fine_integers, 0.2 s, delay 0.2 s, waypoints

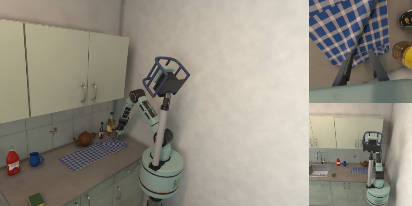R 596 -44 980, 24 6 -97, 97 -8 24, 36. Camera -643 1193 1982, 53 -79 -31, -79 -59 14
59633,-4406,98033,21926,20469,3312,3554

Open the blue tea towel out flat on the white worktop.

51292,3042,96544,20861,23123,763,3854
